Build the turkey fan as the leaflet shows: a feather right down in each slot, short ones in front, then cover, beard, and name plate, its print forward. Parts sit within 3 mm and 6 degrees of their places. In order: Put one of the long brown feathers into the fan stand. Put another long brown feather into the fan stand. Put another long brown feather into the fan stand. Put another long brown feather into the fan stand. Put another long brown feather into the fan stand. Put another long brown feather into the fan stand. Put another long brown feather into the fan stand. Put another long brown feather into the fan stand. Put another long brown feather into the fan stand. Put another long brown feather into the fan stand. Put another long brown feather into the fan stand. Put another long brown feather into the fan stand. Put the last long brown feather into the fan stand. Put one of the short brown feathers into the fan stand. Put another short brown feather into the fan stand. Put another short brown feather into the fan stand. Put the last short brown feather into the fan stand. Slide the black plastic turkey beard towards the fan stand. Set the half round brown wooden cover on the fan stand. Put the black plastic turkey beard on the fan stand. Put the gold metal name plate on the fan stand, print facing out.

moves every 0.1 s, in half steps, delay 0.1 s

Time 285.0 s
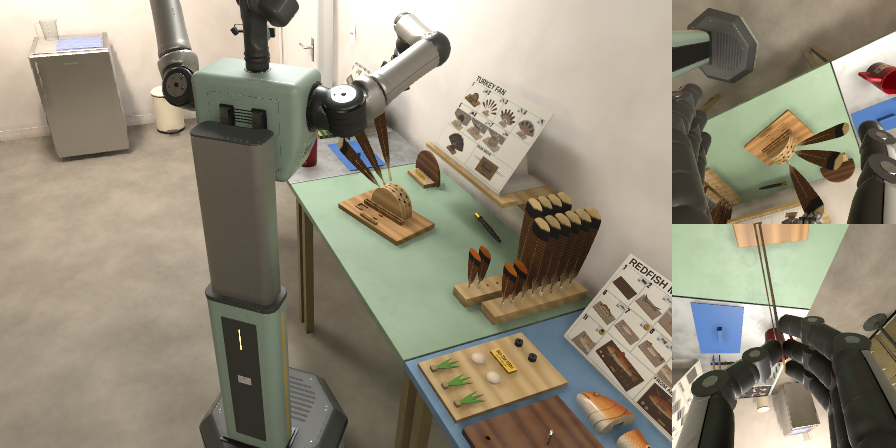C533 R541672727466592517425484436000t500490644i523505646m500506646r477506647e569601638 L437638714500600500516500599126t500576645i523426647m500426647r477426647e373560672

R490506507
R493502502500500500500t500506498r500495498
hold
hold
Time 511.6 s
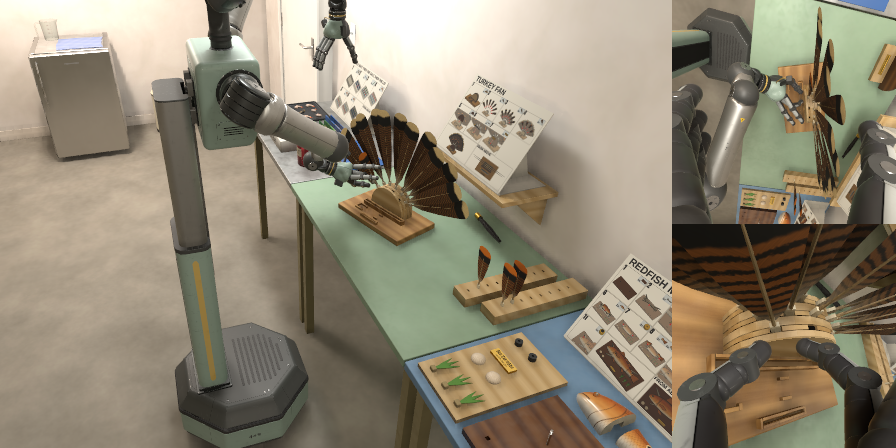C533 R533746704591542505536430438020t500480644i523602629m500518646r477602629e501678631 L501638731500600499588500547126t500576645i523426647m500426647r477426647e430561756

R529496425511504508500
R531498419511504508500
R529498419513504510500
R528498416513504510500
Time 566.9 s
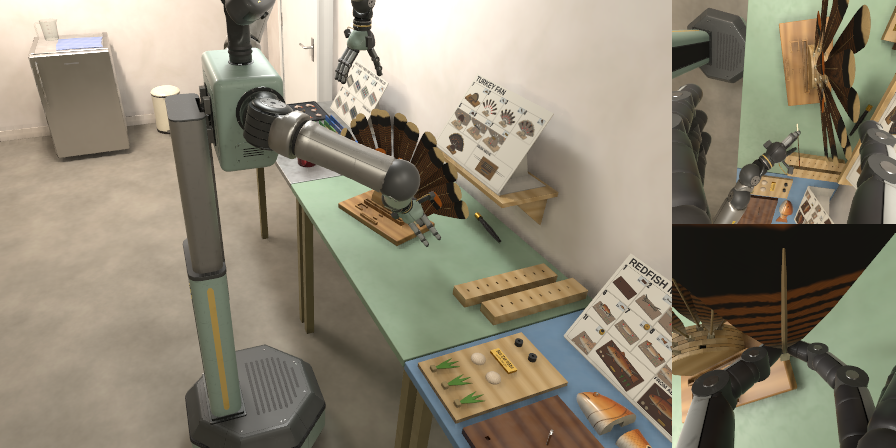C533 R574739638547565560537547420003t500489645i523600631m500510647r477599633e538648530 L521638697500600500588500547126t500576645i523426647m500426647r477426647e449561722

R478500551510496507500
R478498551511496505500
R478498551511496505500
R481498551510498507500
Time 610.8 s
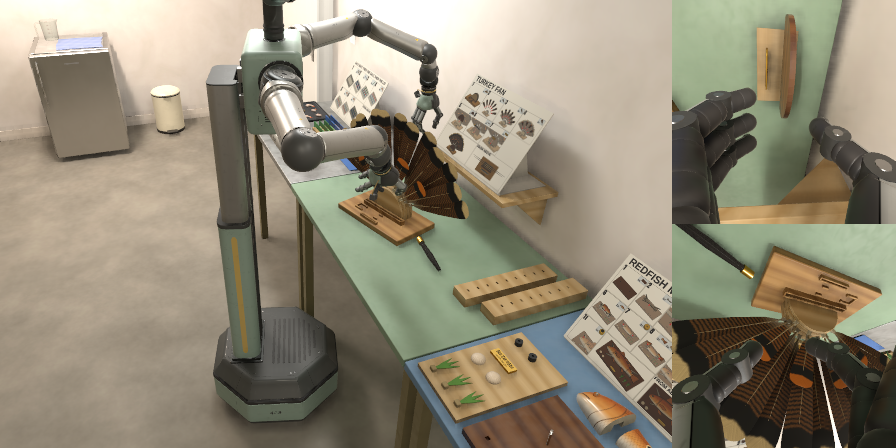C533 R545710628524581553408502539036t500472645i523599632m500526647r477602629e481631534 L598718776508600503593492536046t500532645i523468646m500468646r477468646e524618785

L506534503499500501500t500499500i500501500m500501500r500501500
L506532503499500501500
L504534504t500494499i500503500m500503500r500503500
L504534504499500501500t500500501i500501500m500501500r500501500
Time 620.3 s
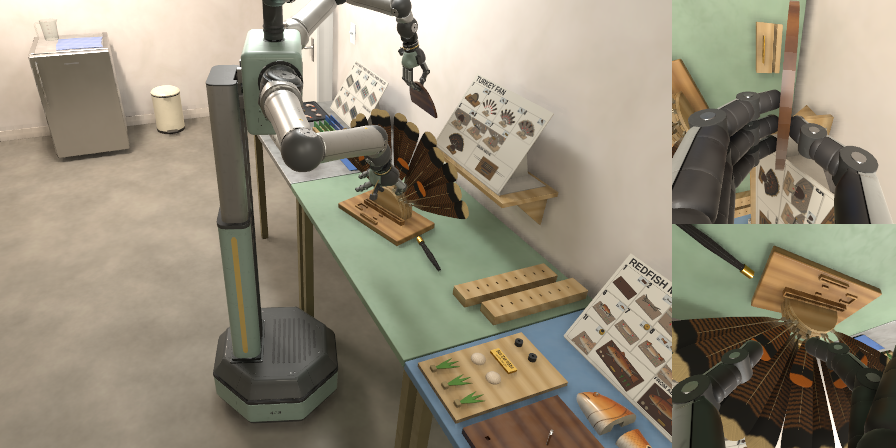C533 R545710628524581553408502539036t500472645i523599632m500526647r477602629e482631534 L581667765529595511588469535003t500511644i523490646m500490646r477490647e500588797

L464438460503500494500e476448479
L461442454501500496500e477444472
L460450447500500497500e478446468
L461454443500500497500
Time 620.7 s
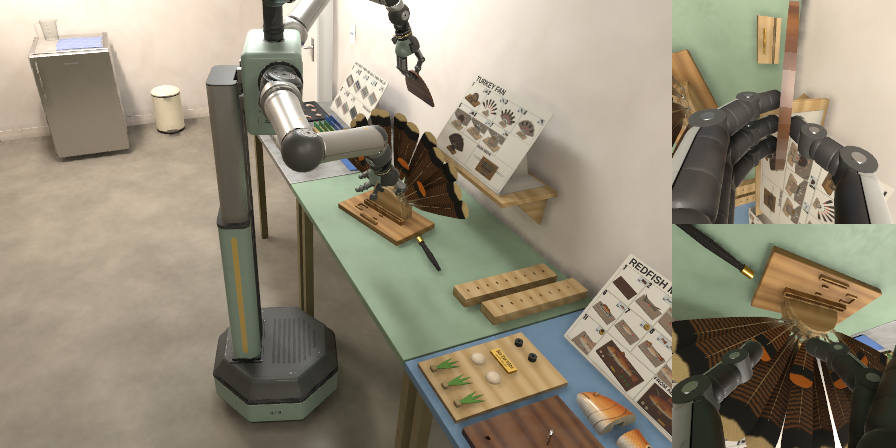C533 R545710628524581553408501539036t500472645i523599632m500526647r477602629e482631534 L573652755533593513587464535003t500511644i523490646m500490646r477490647e493574792

L461458443501500499500
L460460441e492466468
L458468443500500500500e484458462
L455474443e482458461
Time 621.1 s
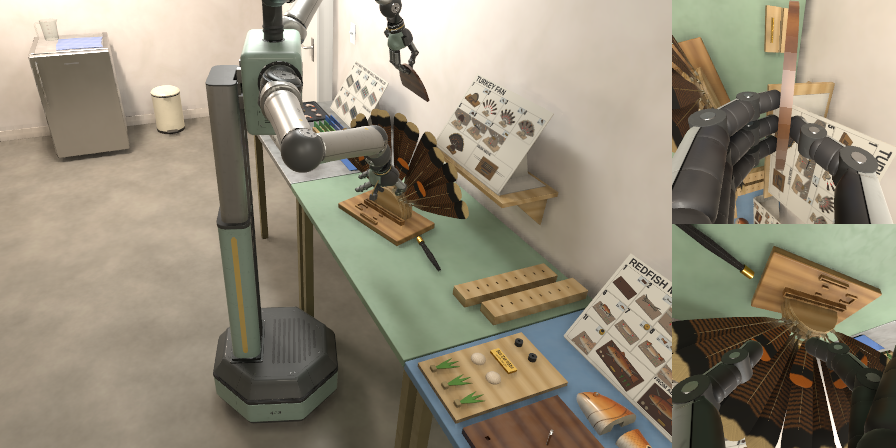C533 R545710628524581553408501539036t500472645i523599632m500526647r477602629e482632534 L565644742534593514586463535003t500511644i523490646m500490646r477490647e490566785

L455482445
L457488450t500483492m500511495r500512494
L463494455500502500500
L468498464
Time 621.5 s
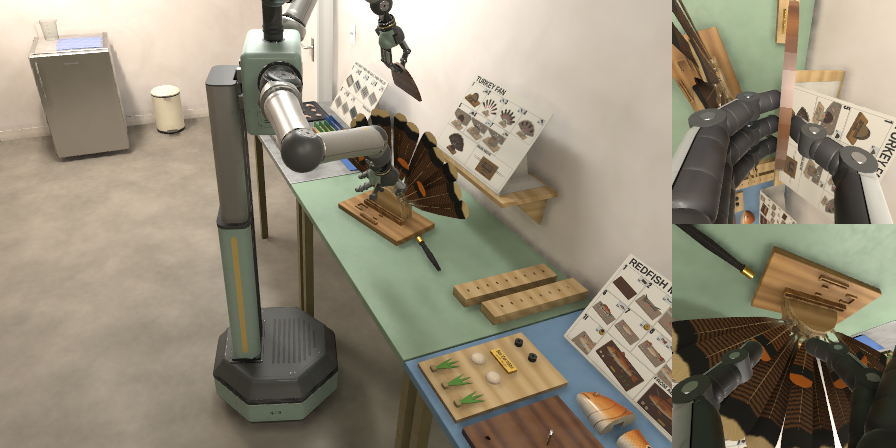C533 R545710628524581553408502539036t500472645i523599632m500526647r477602629e482631534 L556640730535593514586462535003t500511644i523490646m500490646r477490646e488561779

L471500469
L473498474
L477498481
L480498483e497490486
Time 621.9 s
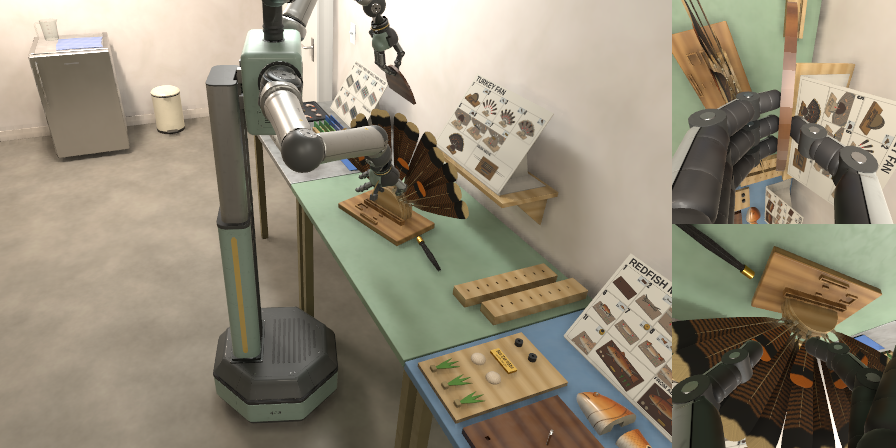C533 R545710628524581553408501539036t500472645i523599632m500526647r477602629e482632534 L551640723535593514586462534003t500511644i523490646m500490646r477490646e488559776

L484498488
L490498493
L494500497
hold
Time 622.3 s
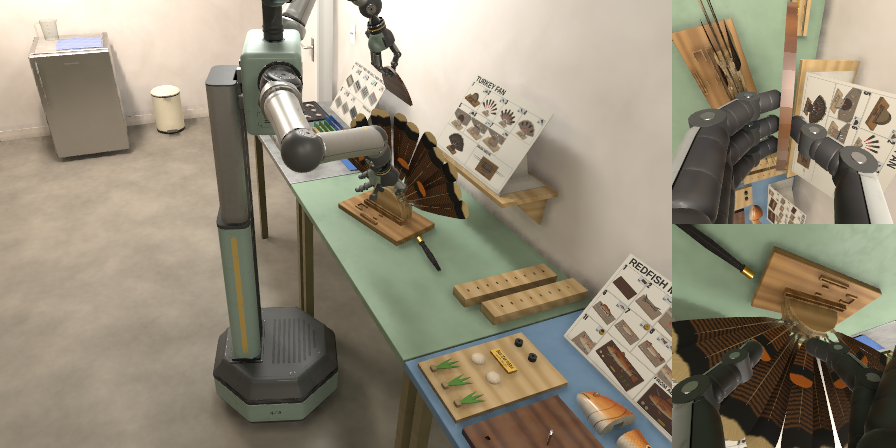C533 R545710628524581553408501539036t500472645i523599632m500526647r477602629e482631534 L548640720535593514586462534003t500511644i523490646m500490646r477490646e488558774

L497498503
hold
hold
hold
hold
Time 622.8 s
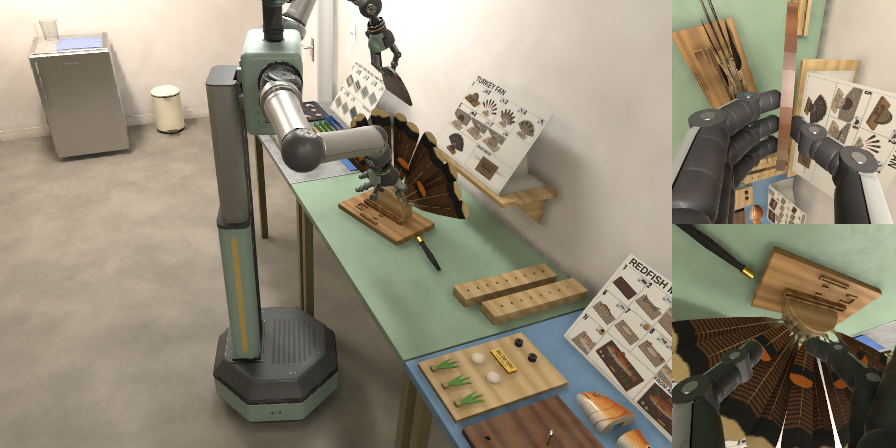C533 R545710628524581553408501539036t500472645i523599632m500526647r477602629e482631534 L548640720535593514586463534003t500511644i523490646m500490646r477490646e488558774

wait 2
L496498504 B498497504
B491488516
B482475532
L490496493500500497500 B475464546
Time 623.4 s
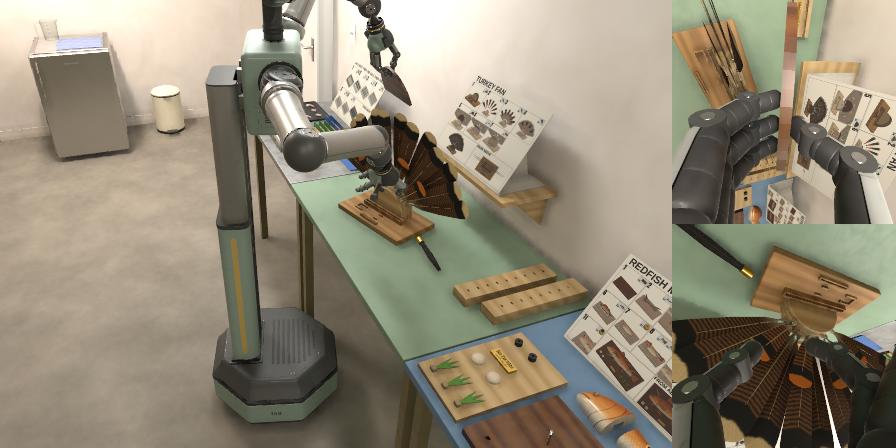C533 R545710629522581554407501536036t500472645i523599632m500526647r477602629e485631530 L545641722534593515585463537003t500511644i523490646m500490646r477490646e479558771

B471457555
B468453560
B468453560
B472459553
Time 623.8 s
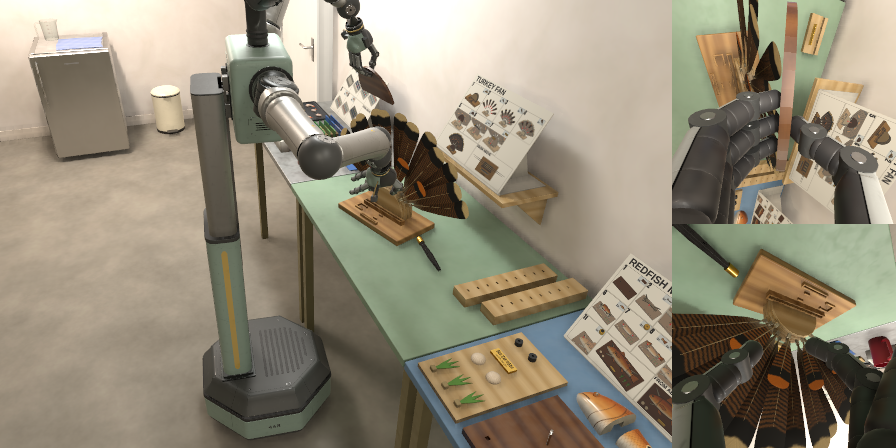C533 R540710626515581557403502522036t500472645i523599632m500526647r477602629e494631522 L526640718533592519579462549003t500511644i523490646m500490646r477490646e458558761

B479468542
B488481526
hold
hold
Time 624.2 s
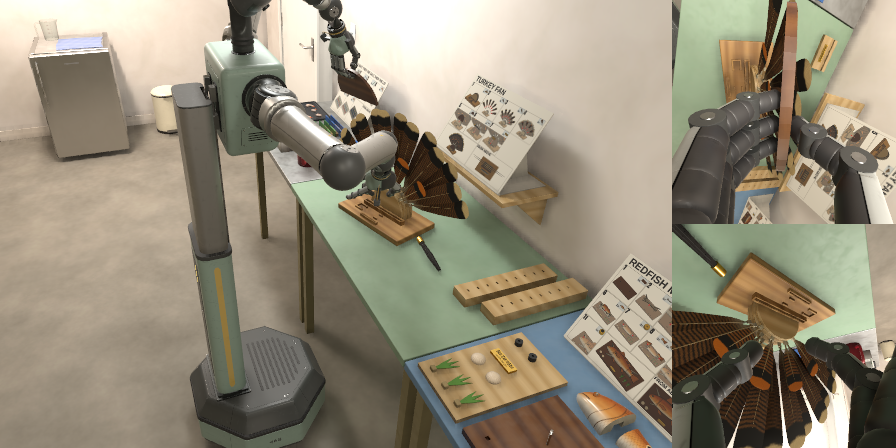C533 R538710623507581559400502510036t500472645i523599632m500526647r477602629e506632516 L513640712530592524572462558003t500511644i523490646m500490646r477490646e439558748

hold
hold
hold
hold
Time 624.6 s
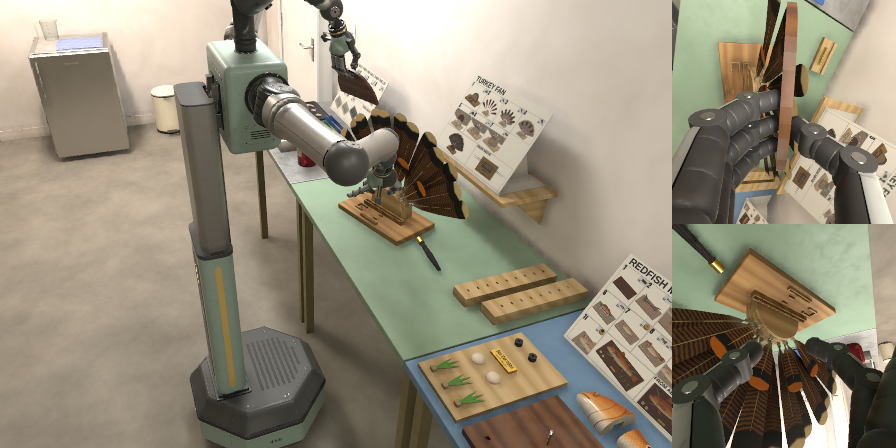C533 R538710626507581558400501509036t500472645i523599632m500526647r477602629e506631516 L514641716529593523572463559003t500511644i523490646m500490646r477490646e439558748

L496496493
hold
L499500507
hold
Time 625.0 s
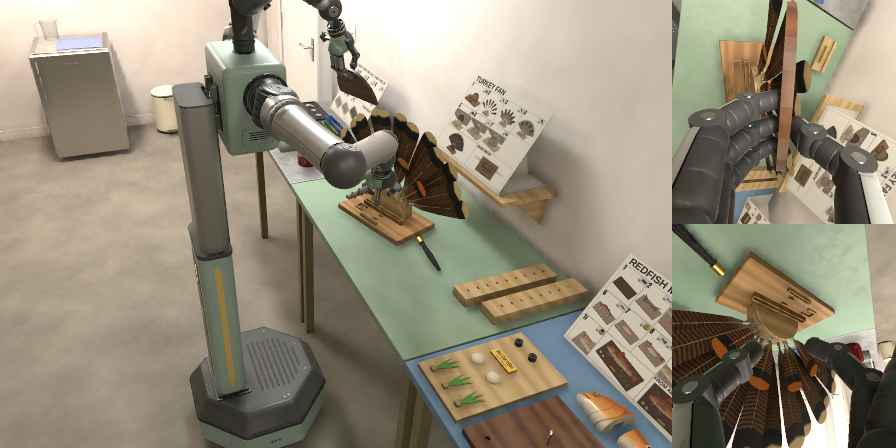C533 R538710624507581558400501510036t500472645i523599632m500526647r477602629e506632516 L513640713530593524572462558003t500511644i523490646m500490646r477490646e439558748

L496500501
L497502494
L498504490500500500500
L501510490499500501500
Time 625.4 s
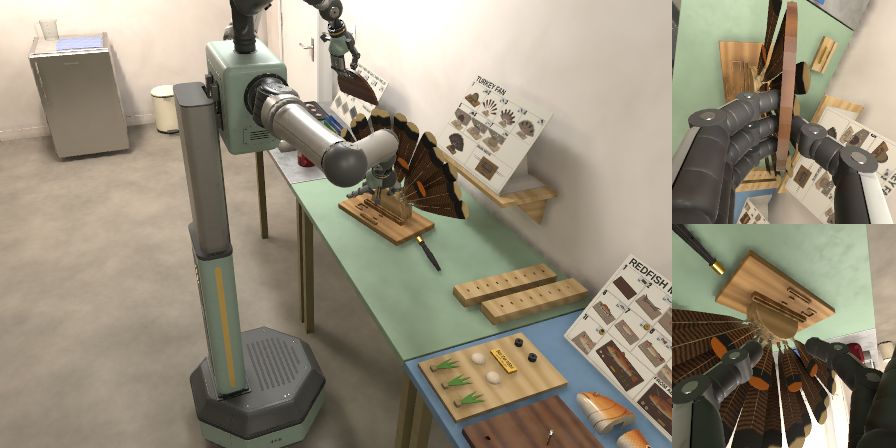C533 R538710625507581558400502510036t500472645i523599632m500526647r477602629e506631516 L514641714530593523572462559003t500511644i523490646m500490646r477490646e440558747

L504516487i500512494m500511495r500511495
L508522486499500501500
L510526481497500503500
L511532477497500503500
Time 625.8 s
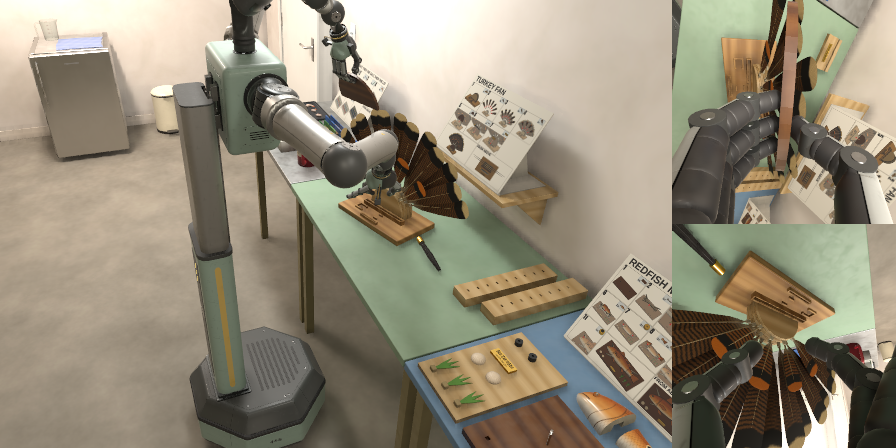C533 R538710625507581558400501510036t500472645i523599632m500526647r477602629e506631516 L515645710528593523572464559003t500511644i523490646m500490646r477490646e446559745

L512534473497500503500
L515540467496500504500
L518546464496500504500
L521550462496500504500e555516475
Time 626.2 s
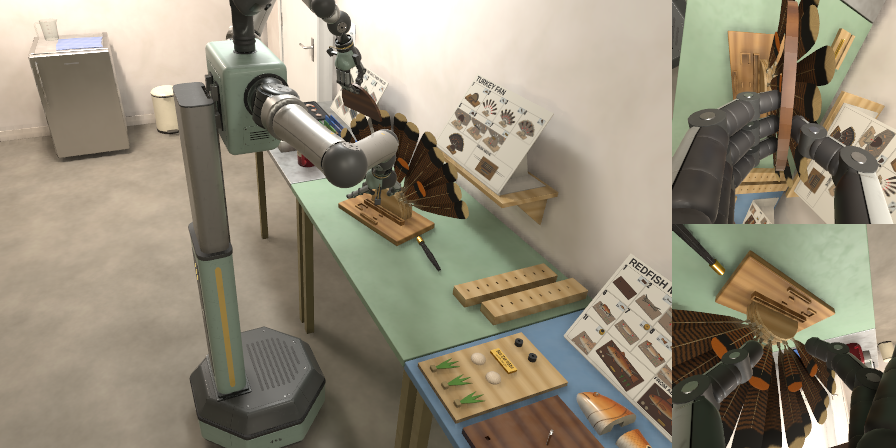C533 R538710625507581558400502510036t500472645i523599632m500526647r477602629e506631516 L519654704525595520573468560003t500511644i523490646m500490646r477490646e456562741

L521554462494500506500
L519554463494502506500
L516556466494502503500
L517554471494500503500
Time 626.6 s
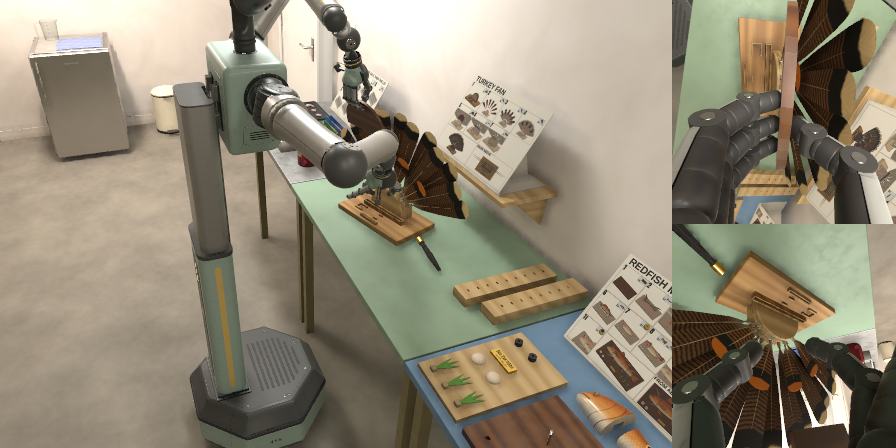C533 R538710625507581558400501510036t500472645i523599632m500526647r477602629e506631516 L524665696521596518575473560003t500511644i523490646m500490646r477490646e466565737

L515554479496500504500e545528480
L514554483497500503500
L511554486497500503500
L511554489496500501500
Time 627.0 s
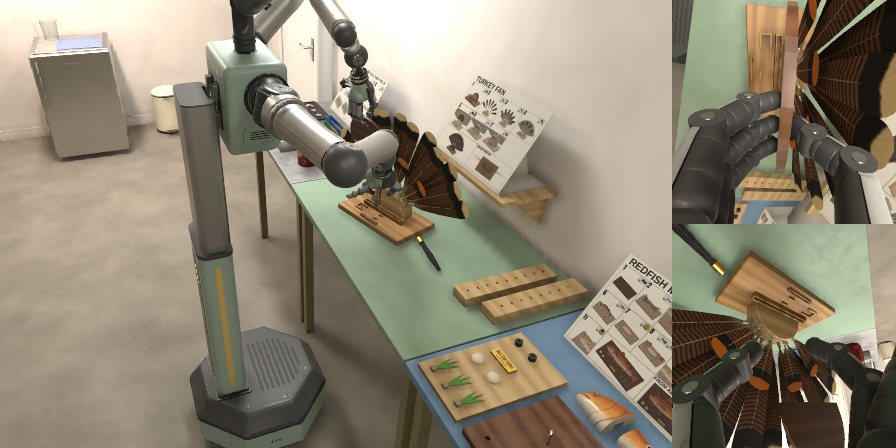C533 R538710625507581558400502510036t500472645i523599632m500526647r477602629e506631516 L528677691518597515576477561003t500511644i523490646m500490646r477490646e476572733

L511552494496500501500
L511550497
L508550497499500501500
L508550497497500503500e525532488
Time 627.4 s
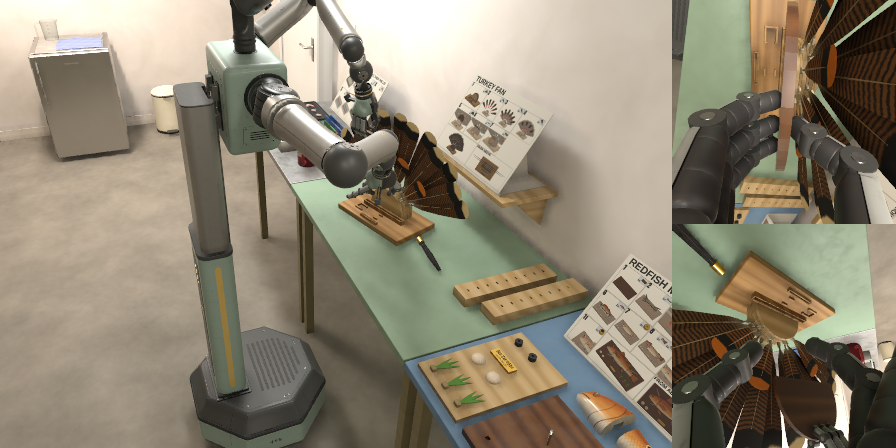C533 R538710625507581558400501510036t500472645i523599632m500526647r477602629e506631516 L531689688516598513576480562003t500511644i523490646m500490646r477490646e483579732

L508548497
L510548498499500501500
L508550497497500503500
L508550497
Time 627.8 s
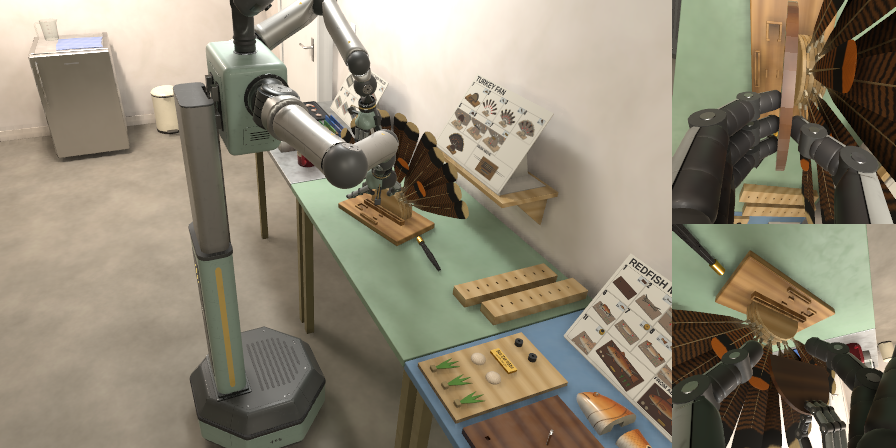C533 R538710625507581558400501510036t500472645i523599632m500526647r477602629e506632516 L534702687513598511576483562003t500511644i523490646m500490646r477490646e489589729

L510548498497500500500
L510548498499500501500
L508548500499500501500
L510544501
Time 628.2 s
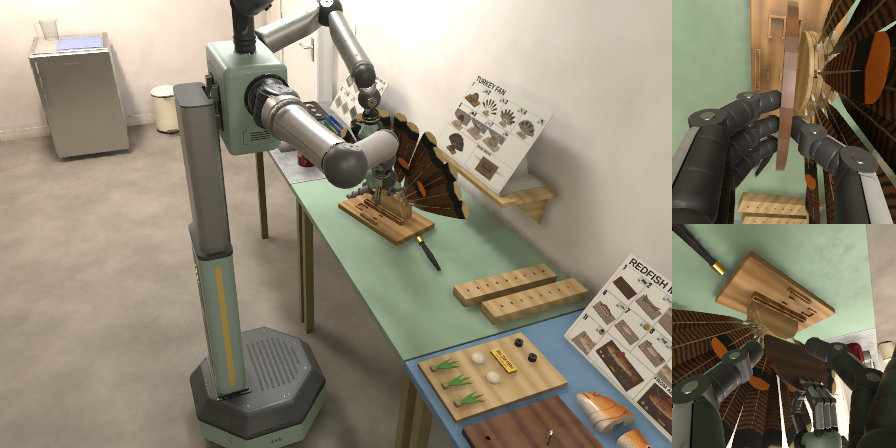C533 R538710625507581558400501510036t500472645i523599632m500526647r477602629e506632516 L537712687512599510577485562003t500511644i523490646m500490646r477490646e493595728

L510538504497500500500e514528491
L507536507499500501500
L507532507
L507528507
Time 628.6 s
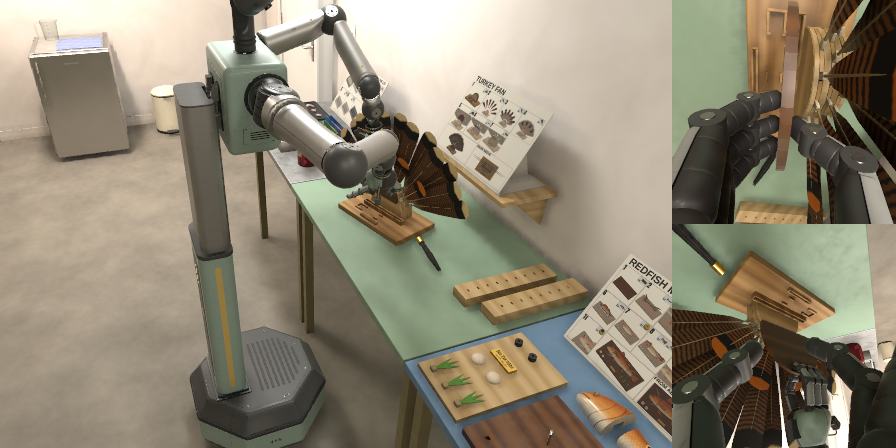C533 R538710625507581558400502510036t500472645i523599632m500526647r477602629e506631516 L539722687510599509577486562003t500511644i523490646m500490646r477490646e497603727

L507526507
L507524507499500499500
L504522507
L506518508
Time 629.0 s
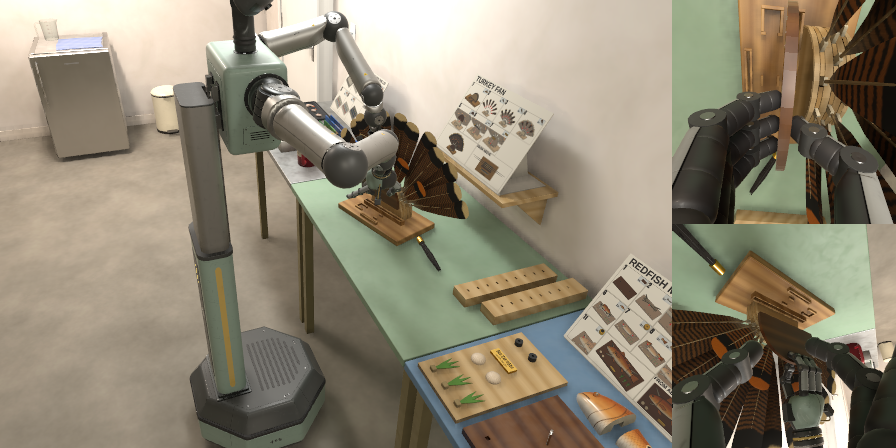C533 R538710625507581558400501510036t500472645i523599632m500526647r477602629e506631516 L542728689511599508577487562003t500511644i523490646m500490646r477490646e498608727

L504518507e506528503
L504518507
L504518507500500500500e504530504
L506516508i500511495
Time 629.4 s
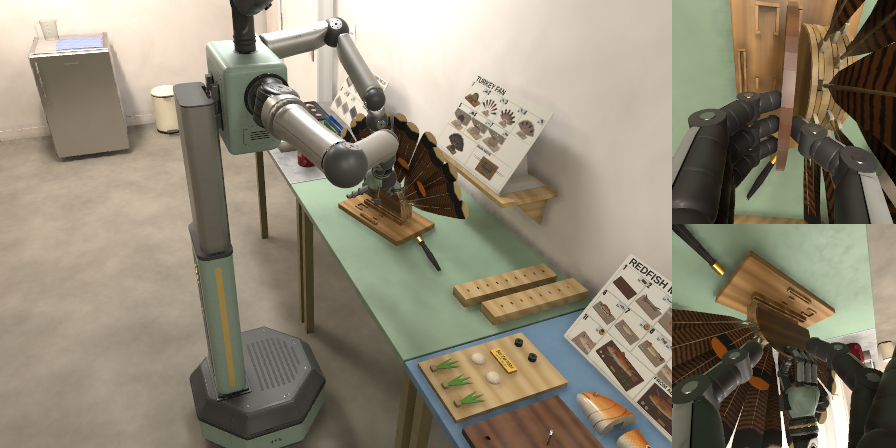C533 R538710625507581558400502510036t500472645i523599632m500526647r477602629e506631516 L543733690511599508577487562003t500511644i523490646m500490646r477490646e499613728

L506516508
L506516508
L503516506e501526504
L501512504
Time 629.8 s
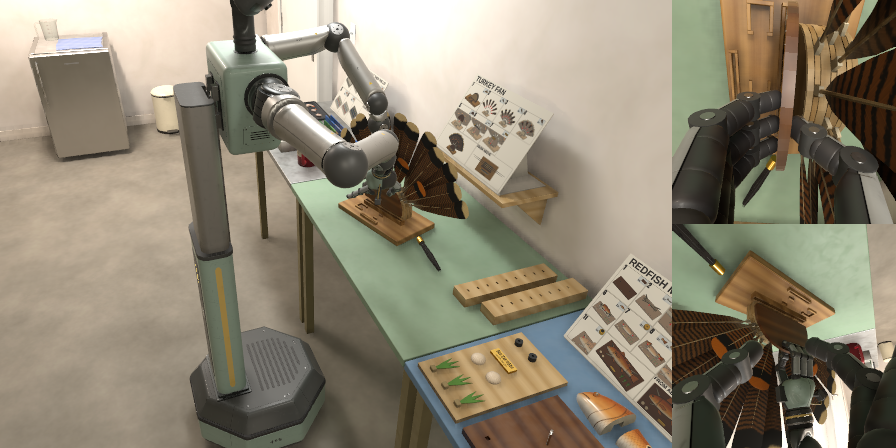C533 R538710625507581558400501510036t500472645i523599632m500526647r477602629e506631516 L545736692510599508577487562003t500511644i523490646m500490646r477490646e499616728

L500506506e500522506
L499502504
hold
R497498500
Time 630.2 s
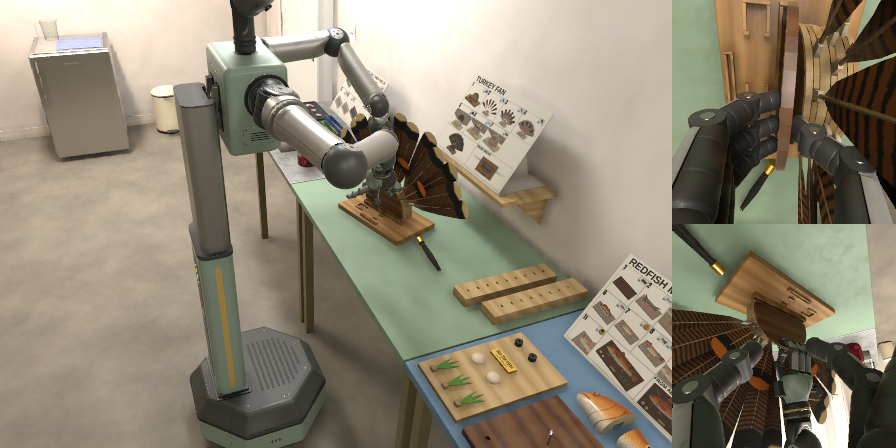C533 R538710625507581558400501510036t500472645i523599632m500526647r477602629e506632516 L546739692510599508577487562003t500511644i523490646m500490646r477490646e499620730

hold
L497498500
L499500499
L499502499499500501500
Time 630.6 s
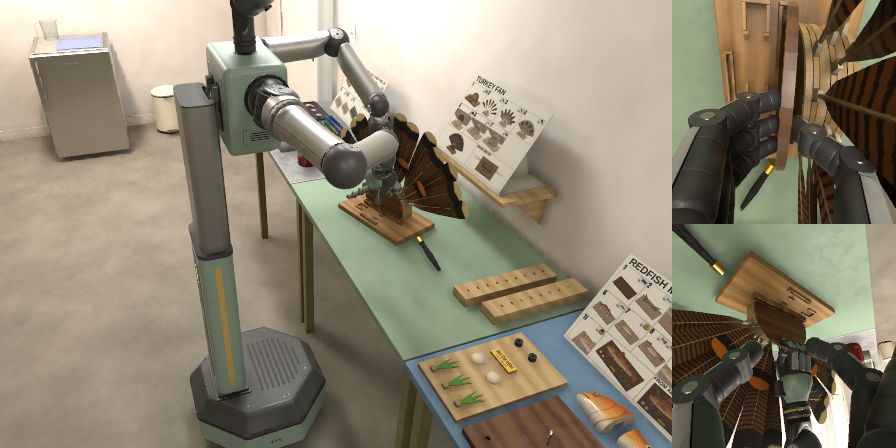C533 R538710625507581558400501510036t500472645i523599632m500526647r477602629e506632516 L546739692511599508577487562003t500511644i523490646m500490646r477490646e499620729

L497504497
L499504499499500501500
L499504499
L497504500
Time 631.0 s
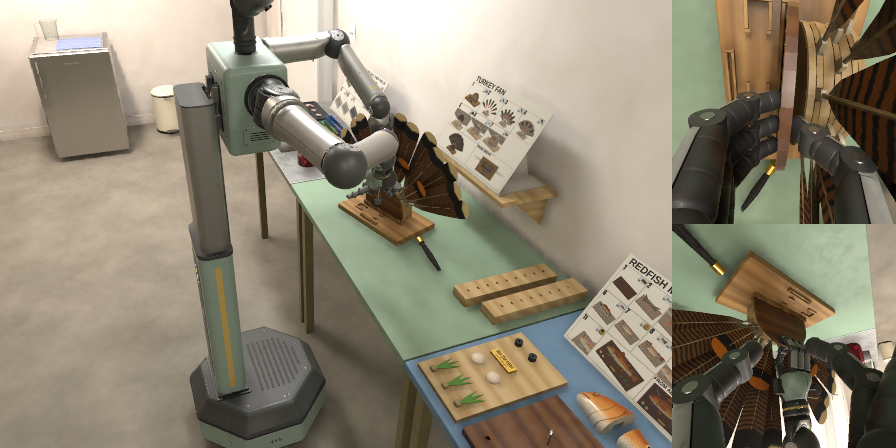C533 R538710625507581558400501510036t500472645i523599632m500526647r477602629e506632516 L546740692509599507577488563003t500511644i523490646m500490646r477490646e499621729

L496506501
L497504503
L499504501
L497504500
